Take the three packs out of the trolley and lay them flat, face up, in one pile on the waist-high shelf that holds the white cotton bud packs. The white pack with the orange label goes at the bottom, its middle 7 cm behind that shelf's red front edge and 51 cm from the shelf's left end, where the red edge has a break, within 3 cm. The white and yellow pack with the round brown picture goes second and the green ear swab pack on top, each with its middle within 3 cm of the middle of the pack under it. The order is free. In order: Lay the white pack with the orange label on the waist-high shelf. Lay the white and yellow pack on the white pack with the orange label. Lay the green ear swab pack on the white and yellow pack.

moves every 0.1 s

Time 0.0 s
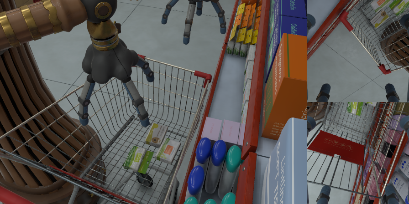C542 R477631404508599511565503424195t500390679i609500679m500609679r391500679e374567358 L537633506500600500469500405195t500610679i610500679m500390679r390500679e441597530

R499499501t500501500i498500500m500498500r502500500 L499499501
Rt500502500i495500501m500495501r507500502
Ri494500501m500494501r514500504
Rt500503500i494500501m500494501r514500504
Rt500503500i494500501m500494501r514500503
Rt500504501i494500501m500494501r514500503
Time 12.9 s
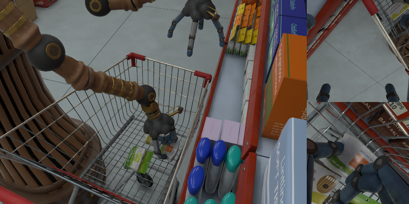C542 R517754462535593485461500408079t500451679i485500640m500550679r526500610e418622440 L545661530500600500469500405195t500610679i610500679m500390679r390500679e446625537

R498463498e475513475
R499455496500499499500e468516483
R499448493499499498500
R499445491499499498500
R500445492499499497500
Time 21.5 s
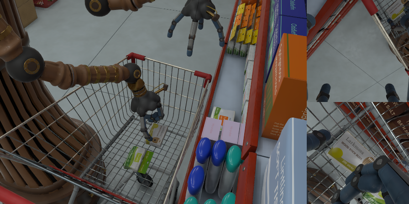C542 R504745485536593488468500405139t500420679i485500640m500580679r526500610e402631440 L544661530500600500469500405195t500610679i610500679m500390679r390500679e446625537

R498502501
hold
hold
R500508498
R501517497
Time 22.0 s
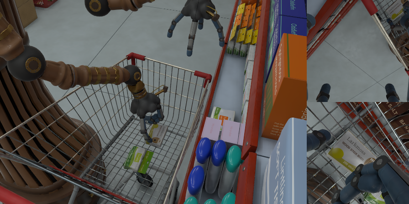C542 R504748485535593488468500405139t500420679i485500640m500580679r526500610e404630441 L544661530500600500469500405195t500610679i610500679m500390679r390500679e446625537

R502520498
R501520499
R499518499
R499513499
R498506500
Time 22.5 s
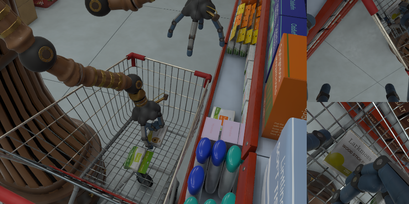C542 R504758484535593488468500405139t500420679i485500640m500580679r526500610e411627448 L544661530500600500469500405195t500610679i610500679m500390679r390500679e446625537

hold
hold
hold
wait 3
R499498499
hold
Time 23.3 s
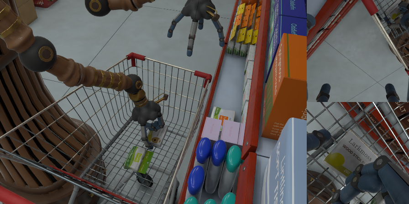C542 R504757484536593488468500405139t500420679i485500640m500580679r526500610e411627448 L544661530500600500469500405195t500610679i610500679m500390679r390500679e446625537

hold
hold
Rt500520500m500487500
hold
Rt500518500m500487500
Rt500516499m500489500
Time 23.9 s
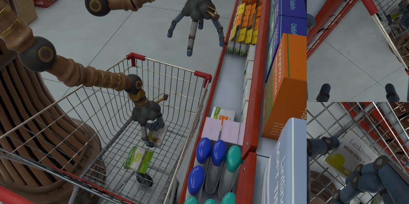C542 R504757484536593488468500405109t500439679i485500640m500568679r526500610e411627448 L544661530500600500469500405195t500610679i610500679m500390679r390500679e446625537

Rt500514499m500490500
Rm500490500
Rt500505500m500490500
Rm500490499
Rm500490499
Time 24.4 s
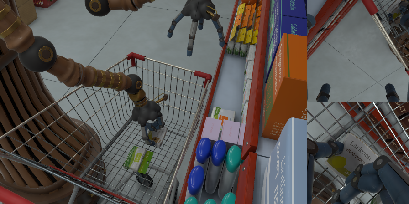C542 R504757484536593488468500405085t500451679i485500640m500556680r526500610e411627448 L544661530500600500469500405195t500610679i610500679m500390679r390500679e446625537

Rm500490499
hold
hold
hold
hold
R499491499e500500493
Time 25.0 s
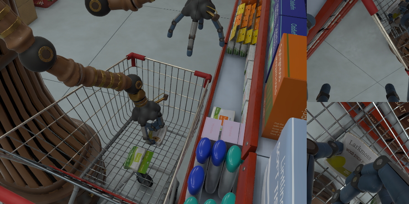C542 R504757484536593488468500405079t500451680i485500640m500550679r526500610e411627448 L544661530500600500469500405195t500610679i610500679m500390679r390500679e446625537

R499481499e494503485
R500472498
R501465496
R504457491499500499500
R505452488499500498500e481508482
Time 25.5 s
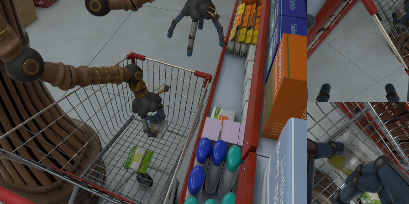C542 R505744483536593489468500405078t500451679i485500640m500549679r526500610e401631438 L544661530500600500469500405195t500610679i610500679m500390679r390500679e446625537

R507449485499500498500
R508449483499500498500
R508449483498500498500
R508449483498500498500e494501491
R508448484499500498500e498499490
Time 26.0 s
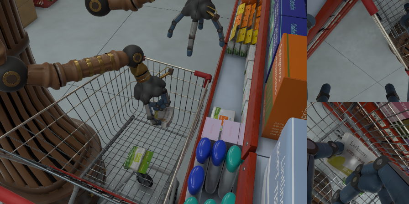C542 R510716475540591488469500405078t500451679i485500640m500549679r526500610e391634432 L544661530500600500469500405195t500610679i610500679m500390679r390500679e446625537

R508448483499501498500e501498490
R508449483498501498500e504497491
R508449483498500498500e507496490
R509448484499500498500e510495488
R509448483499500498500e513493486
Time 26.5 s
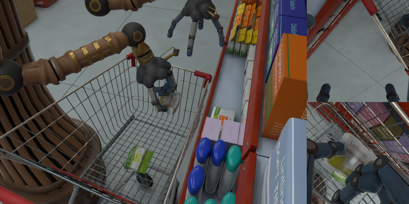C542 R515685465544589486469501405078t500451679i485500640m500549679r526500610e391634428 L544661530500600500469500405195t500610679i610500679m500390679r390500679e446625537

R510449482498500498500e517491485
R514451480499501498500e521489483
R521457476499501498500e526485480
R528464472499500499500e531481478
R534475469500500501500e535477478
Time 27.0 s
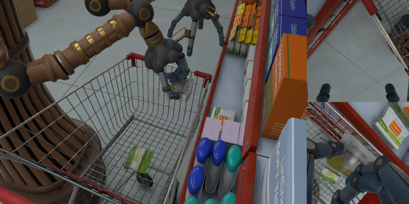C542 R525661453547587484468500405078t500451679i485500640m500549679r526500610e402627418 L544661530500600500469500405195t500610679i610500679m500390679r390500679e446625537

R538486468501500502500e537474480
R540496468501500503500e536473483
R540502470502499503500e534474488
R536505474502500502500e529477492
R529505478501500501500e525479495
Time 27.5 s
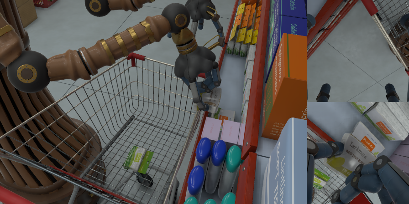C542 R547660436541590486468500405078t500451679i485500640m500549679r526500610e421614410 L544661530500600500469500405195t500610679i610500679m500390679r390500679e446625537

R522505482501500501500
R517503486
R508502493500499500500
R501500498
hold
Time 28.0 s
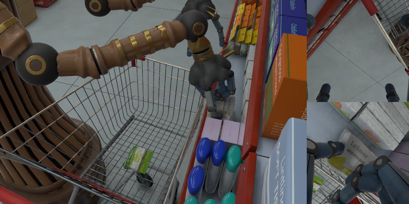C542 R555661430540591487469500405078t500451679i485500640m500549679r526500610e427608409 L544661530500600500469500405195t500610679i610500679m500390679r390500679e446625537

hold
hold
hold
R499500500
hold
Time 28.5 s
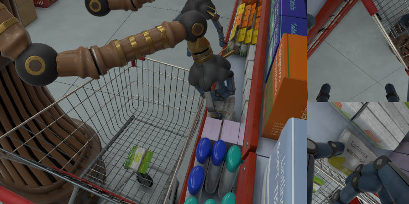C542 R555662430540591487469500405078t500451679i485500640m500549679r526500610e427608409 L544661530500600500469500405195t500610679i610500679m500390679r390500679e446625537

hold
R498499501
hold
hold
R503506498501500502500
R507513497502500503500
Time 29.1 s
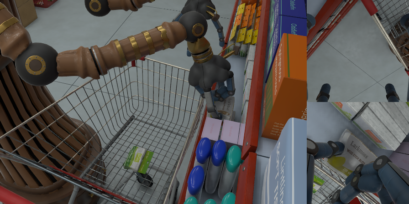C542 R555663430539591487469500405078t500451679i485500640m500549679r526500610e427608410 L544661530500600500469500405195t500610679i610500679m500390679r390500679e446625537

R507517497501500503500
R504518498500500502500
R501515499
R499511500501500500500
R498505500
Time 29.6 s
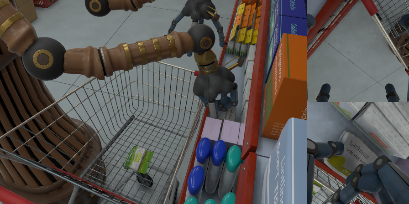C542 R558672429535593488469500405078t500451679i485500640m500549679r526500610e431606412 L544661530500600500469500405195t500610679i610500679m500390679r390500679e446625537

hold
hold
R499500500
hold
hold
hold
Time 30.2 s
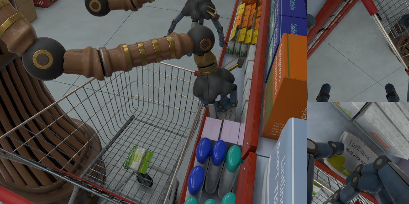C542 R557673429536593489469500405078t500451679i485500640m500549679r526500610e430606413 L544661530500600500469500405195t500610679i610500679m500390679r390500679e446625537

Rt500491500m500508500
Rt500482501m500512502
Rt500482501m500512502
Rt500482500m500512501
Rt500484499m500510500
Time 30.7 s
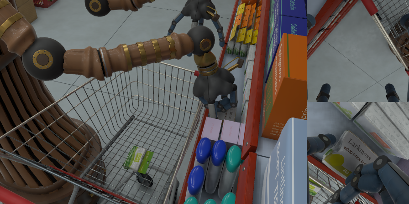C542 R557673429535593489469500405110t500432680i485500640m500562681r526500610e430606413 L544661530500600500469500405195t500610679i610500679m500390679r390500679e446625537

Rm500509499
Rt500494499m500509499
Rm500509499
Rm500509499
Rm500507499
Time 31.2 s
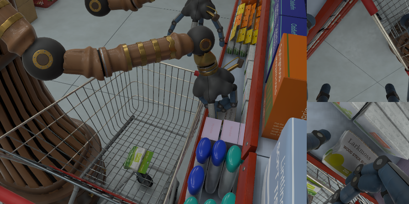C542 R557673429535593489469500405137t500420679i485500640m500577680r526500610e430606413 L544661530500600500469500405195t500610679i610500679m500390679r390500679e446625537

hold
hold
hold
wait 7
R498488500e504495496
R495477501e503495494
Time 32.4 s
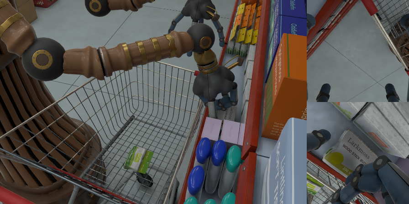C542 R557670429536593489469500405140t500420679i485500640m500579679r526500610e430606412 L544661530500600500469500405195t500610679i610500679m500390679r390500679e446625537

R488470503e499499493
R479470506500500501500
R466476510500500502500
R455484514501500504500
R448490516501500505500e476518499
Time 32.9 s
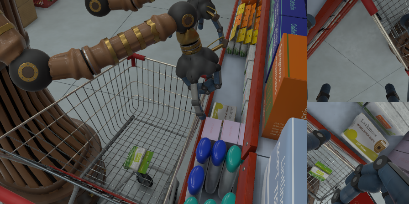C542 R543658434534594490469501405140t500420679i485500640m500580679r526500610e422612409 L544661530500600500469500405195t500610679i610500679m500390679r390500679e446625537

R448492515501500505500e475518499
R448497515501501505500e474519504
R448505515501501505500e471520508
R451517514501500505500e469521512
R455527512500500505500e468521515
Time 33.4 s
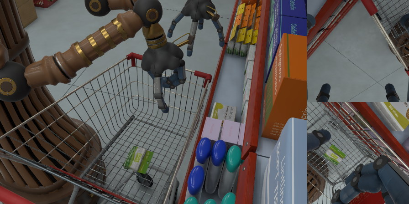C542 R513660443527596492469501405140t500420679i485500640m500580679r526500610e404624412 L544661530500600500469500405195t500610679i610500679m500390679r390500679e446625537

R463538510500500505500e470519517
R470545509501500505500e473516517
R476550506501500505500e477513516
R481551504501500504500e481510515
R483551504501500504500e484508514
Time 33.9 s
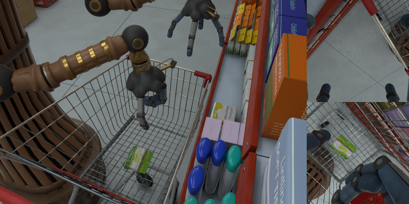C542 R500686446519598494469500405140t500420679i485500640m500580679r526500610e388634422 L544661530500600500469500405195t500610679i610500679m500390679r390500679e446625537

R483551504501500504500e486506513
R483551504501500504500e488505512
R483550503501500503500e490504510
R484550503501500503500
R484551504501500503500
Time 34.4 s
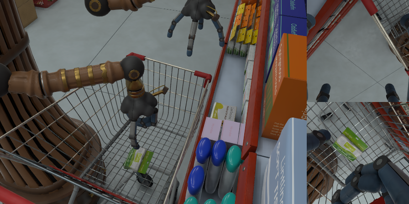C542 R492712448512599495469499405140t500420679i485500640m500580679r526500610e381637428 L544661530500600500469500405195t500610679i610500679m500390679r390500679e446625537

R484551504501500503500
R484549504501500503500
R485544503502500503500e506498497
R487539503e508498495
R490531501501500501500e508498496
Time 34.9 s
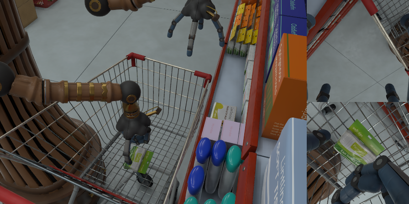C542 R483740450506600498469500405140t500420679i485500640m500580679r526500610e382636429 L544661530500600500469500405195t500610679i610500679m500390679r390500679e446625537

R492523501501500501500
R495511501
R498502500500500500500
R499499500
hold
R499500500
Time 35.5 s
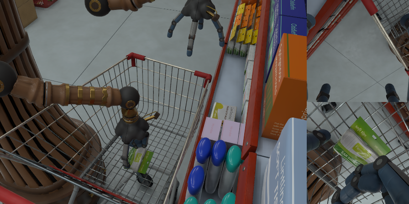C542 R482745451505600498469500405140t500420679i485500640m500580679r526500610e384636429 L544661530500600500469500405195t500610679i610500679m500390679r390500679e446625537

R502507500500499500500
R504515499500498500500
R504520499
R502521499
R500518500
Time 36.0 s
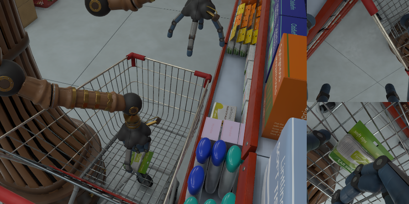C542 R484754450504600498471499404140t500420679i485500640m500580679r526500610e392634428 L544661530500600500469500405195t500610679i610500679m500390679r390500679e446625537

R500512500
R499506500
hold
hold
hold
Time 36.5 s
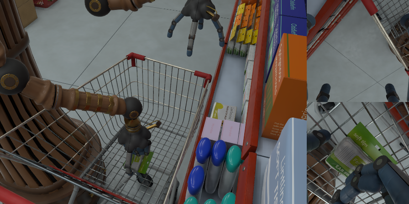C542 R484757450505600498471500404140t500420679i485500640m500580679r526500610e394633428 L544661530500600500469500405195t500610679i610500679m500390679r390500679e446625537

hold
Rt500515500m500487500
Rt500519500
Rt500518500m500488500
Rt500516500m500490500
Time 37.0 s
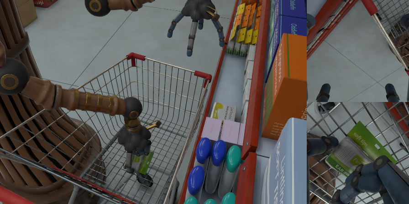C542 R484757450505600498471500404111t500437679i485500640m500568679r526500610e394633428 L544661530500600500469500405195t500610679i610500679m500390679r390500679e446625537

Rt500515500m500490500
Rm500490500
Rm500491500
Rm500490500
Rm500490500
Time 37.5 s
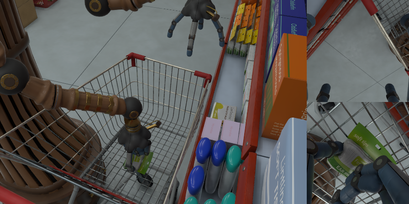C542 R484757450505600498471500404087t500451680i485500640m500557680r526500610e394633428 L544661530500600500469500405195t500610679i610500679m500390679r390500679e446625537

Rm500490499
Rm500491499
hold
hold
hold
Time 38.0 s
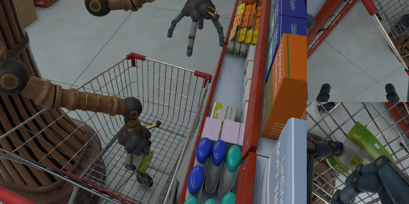C542 R484757450505600498471500404081t500450680i485500640m500551680r526500610e394633428 L544661530500600500469500405195t500610679i610500679m500390679r390500679e446625537

R499490500
R499481500
R501471500e488503496
R502464499500500499500e488503496
R506456498500500498500
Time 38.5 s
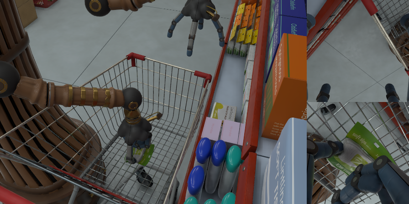C542 R485743450506600499471500404080t500450680i485500640m500550679r526500610e387635428 L544661530500600500469500405195t500610679i610500679m500390679r390500679e446625537

R509451498499500498500
R511448497498500497500
R512447497498500497500e499500496
R513447497499501497500e504498491
R513447497499501497500e508497490
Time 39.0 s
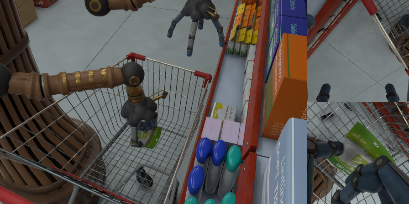C542 R492715448513599497470501405079t500451680i485500640m500550679r526500610e381636428 L544661530500600500469500405195t500610679i610500679m500390679r390500679e446625537

R513446497498500497500e511496489
R514446496498500497500e514494487
R514446497499500497500e517492485
R513446498499500497500e519491484
R513446496499501497500e521490483
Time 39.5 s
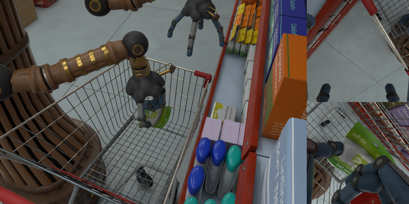C542 R500686446519598494469500405079t500451680i485500640m500550679r526500610e387634422 L544661530500600500469500405195t500610679i610500679m500390679r390500679e446625537

R514447496499501497500e524489482
R517448496499500497500e527486481
R520449495499500497500e531483481
R527455493499500497500e537478480
R536463490e543473481
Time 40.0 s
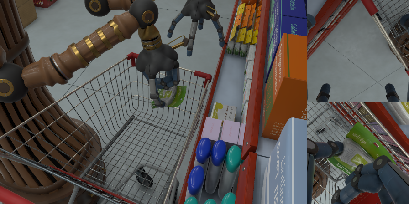C542 R513659443525597492469500405079t500451680i485500640m500550679r526500610e401626413 L544661530500600500469500405195t500610679i610500679m500390679r390500679e446625537

R544474486501500501500e549467483
R549485485502500504500e551463488
R550495485502500505500e549463494
R548501486502500504500e545464500
R543504487502500503500e539467504
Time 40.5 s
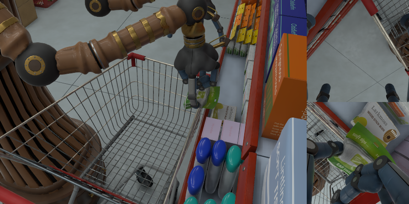C542 R539655435516598494468500405079t500451680i485500640m500550679r526500610e427607408 L545661530500600500469500405195t500610679i610500679m500390679r390500679e446625537

R536504488502500502500e533469506
R528504490501500501500
R520503492501500501500
R510503495
hold
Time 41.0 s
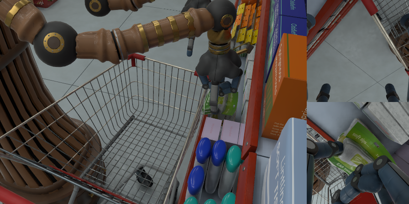C542 R552657431512599496468500405079t500451680i485500640m500549679r526500610e440594411 L544661530500600500469500405195t500610679i610500679m500390679r390500679e446625537

hold
hold
hold
hold
R503506498500500502500
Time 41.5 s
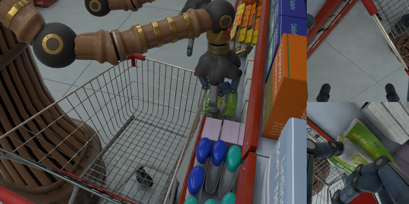C542 R552657431513599496469500405079t500451680i485500640m500549679r526500610e440595411 L544661530500600500469500405195t500610679i610500679m500390679r390500679e446625537

R507512497501500503500
R507516498501500503500
R505516498500500502500
R502514499
R499510500
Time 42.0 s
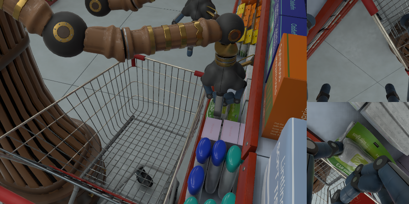C542 R555666430508600497468500405079t500451680i485500640m500549679r526500610e445590416 L544661530500600500469500405195t500610679i610500679m500390679r390500679e446625537

R498505500
hold
hold
hold
Rt500482501m500512502
hold
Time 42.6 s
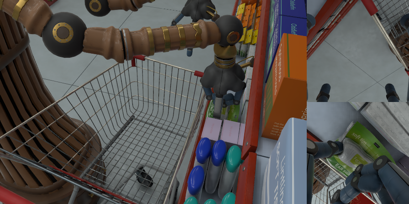C542 R555667430509600497468500405084t500447680i485500640m500551680r526500610e445591416 L544661530500600500469500405195t500610679i610500679m500390679r390500679e446625537

Rt500483500m500511501
Rt500484499m500510500
Rt500487498m500509499
Rm500509499
Rm500509499
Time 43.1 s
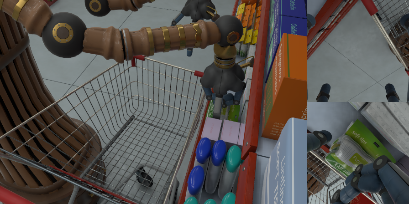C542 R555667430509600497468500405127t500421679i485500640m500568680r526500610e445591416 L544661530500600500469500405195t500610679i610500679m500390679r390500679e446625537

Rt500499500m500510499
Rm500510499
Rm500507499
hold
hold
